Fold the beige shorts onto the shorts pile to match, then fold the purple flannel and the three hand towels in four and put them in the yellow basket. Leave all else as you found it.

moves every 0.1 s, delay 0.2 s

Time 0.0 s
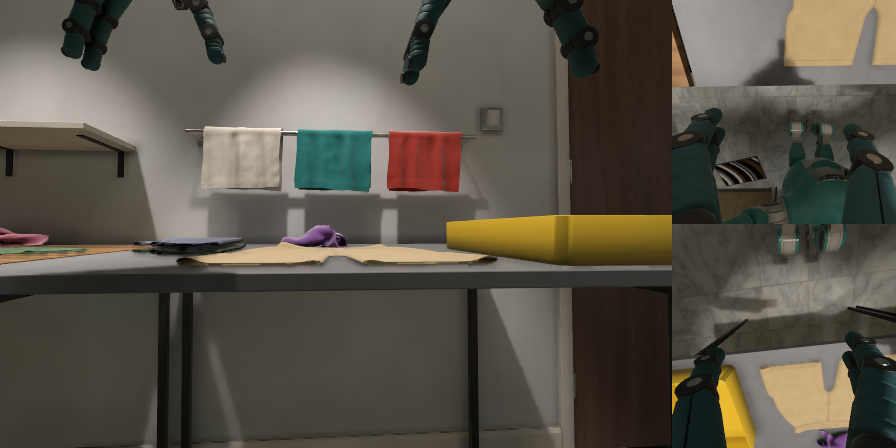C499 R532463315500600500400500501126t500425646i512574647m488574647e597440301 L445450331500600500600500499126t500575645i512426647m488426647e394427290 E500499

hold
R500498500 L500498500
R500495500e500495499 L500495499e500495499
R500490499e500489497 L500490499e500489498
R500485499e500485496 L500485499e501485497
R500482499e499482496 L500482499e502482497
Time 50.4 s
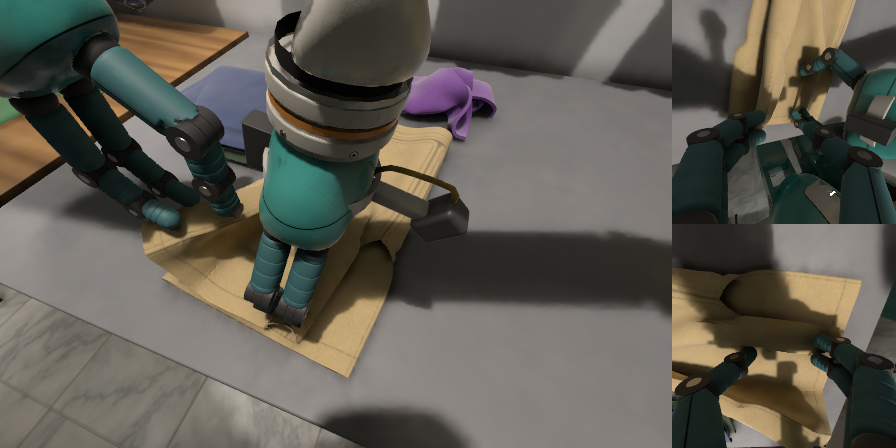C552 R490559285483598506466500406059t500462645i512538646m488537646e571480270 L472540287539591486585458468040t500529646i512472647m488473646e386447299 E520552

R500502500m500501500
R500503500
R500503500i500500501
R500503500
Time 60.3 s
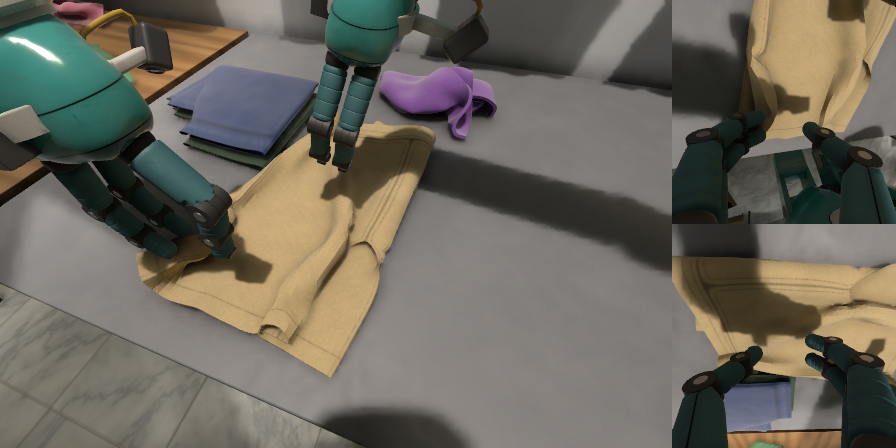C552 R500548317485599506466501406046t500468646i512531647m488531647e569474272 L468550286524597491590474466040t500529646i512472646m488473646e398446307 E520552

R490503505498500496500i500504500m500504500
R488505506498500495500
R487507507498501494500t500494500i500507500m500506500
R487509507498501493500t500496500i500504500m500504500
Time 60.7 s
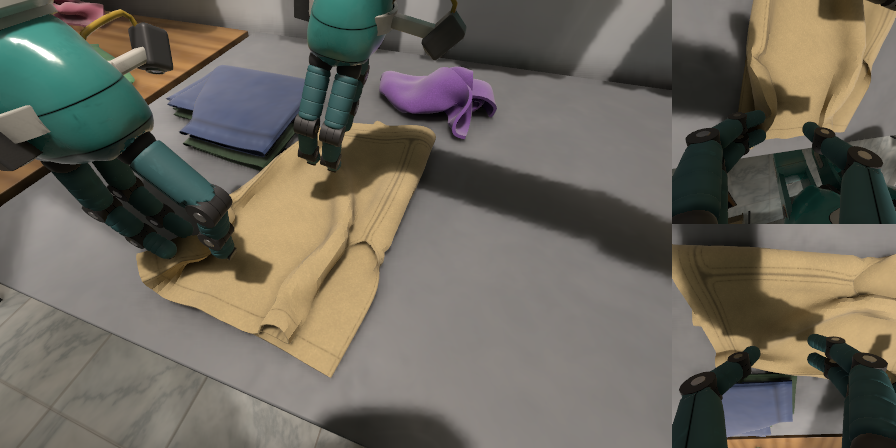C552 R497549318488599505466500406051t500465646i512533647m488534647e563474274 L468551286524597491590474466040t500529646i512472646m488473646e399446307 E520552

R488511506498500494500t500492500i500508500m500507500
R490512504498500495500i500505500
R493513503t500496500
R495512502m500502500
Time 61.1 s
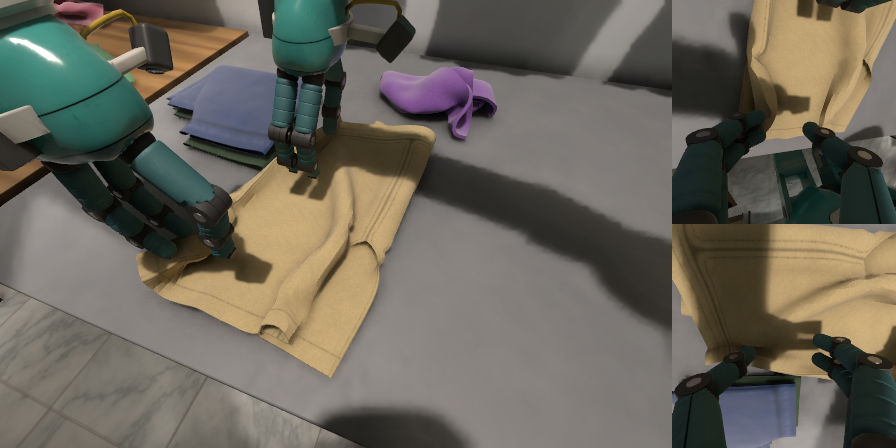C552 R491553321498600501465500406064t500459646i512540647m488540647e550476275 L468551286524597491590474466040t500529646i512472646m488473646e399446307 E520552

R497510501
R498508501
hold
hold
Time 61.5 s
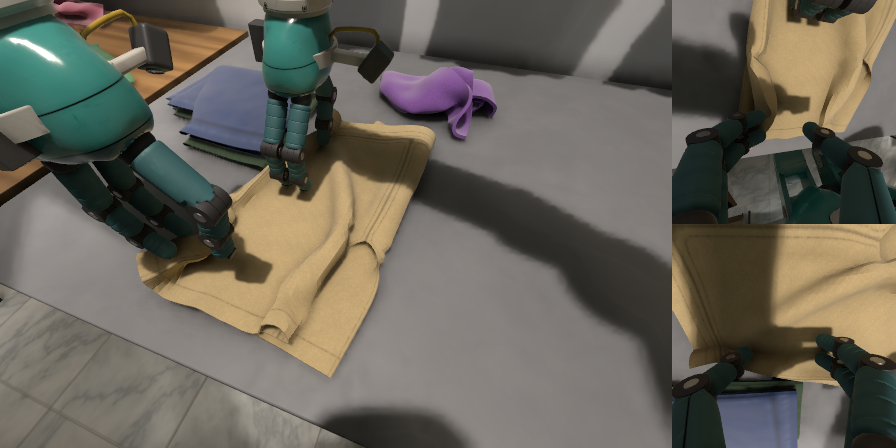C552 R489558322500600500465500406069t500456646i512542647m488542647e544479275 L468551286524597491590474466040t500529646i512472646m488473646e399446307 E520552

hold
R500502500
R500505500
R500506500
R500507500
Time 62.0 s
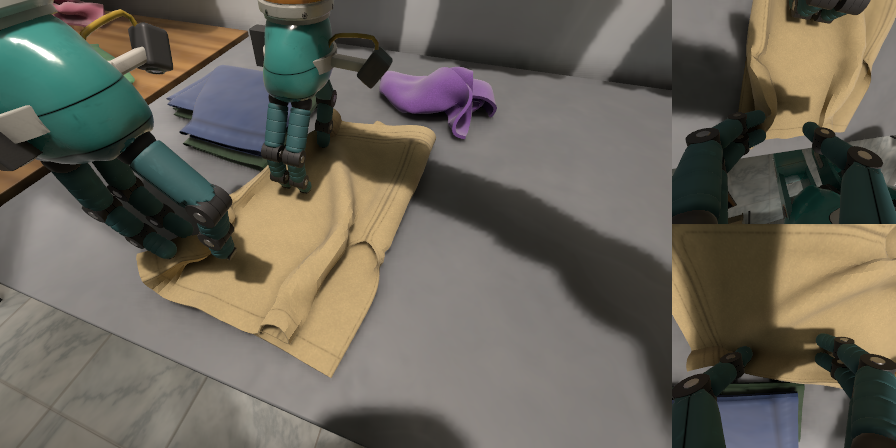C552 R489559322500600500465500406069t500456646i512542647m488542647e543480274 L468551286524597491590474466040t500529646i512472646m488473646e399446307 E520552

R500508500
R500508500
R500509500
Rm500501501
